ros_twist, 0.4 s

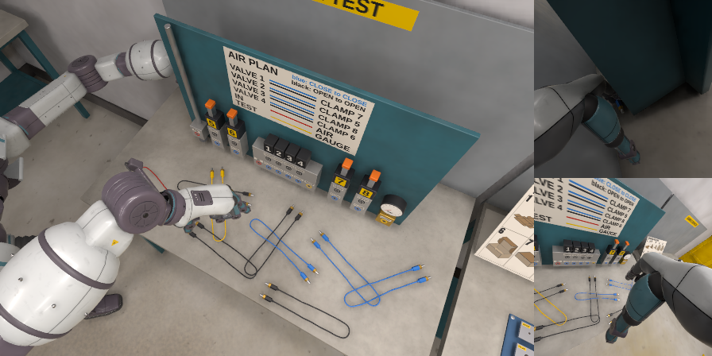R 799 -328 1218, 0 0 -100, 100 0 0, 83, tips 21 -14 152, 22 125 154, 8 54 93. L 932 347 832, 3 24 -97, -69 71 15, 119, tips 22 13 152, 30 -129 154, 6 -130 155. Base. Camera 834 -642 1949, 13 45 -88, 95 -32 -3

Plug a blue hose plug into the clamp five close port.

right_twist: {linear: {x: 0.000, y: 0.000, z: 0.000}, angular: {x: 0.00, y: 0.00, z: 0.00}}
right_gripper: {position: 0.084}
right_thumb: {thumb_x: 0.000, thumb_y: 0.000, thumb_z: 0.000}
right_index: {index_x: 0.000, index_y: 0.000, index_z: 0.000}
right_middle: {middle_x: 0.000, middle_y: 0.000, middle_z: 0.000}
left_twist: {linear: {x: -0.021, y: 0.039, z: 0.000}, angular: {x: 0.00, y: 0.00, z: 0.00}}
left_gripper: {position: 0.119}
left_thumb: {thumb_x: 0.000, thumb_y: 0.000, thumb_z: 0.000}
left_index: {index_x: 0.000, index_y: 0.000, index_z: 0.000}
left_middle: {middle_x: 0.000, middle_y: 0.000, middle_z: 0.000}
cmd_vel: {linear: {x: 0.000, y: 0.000}, angular: {z: 0.000}}
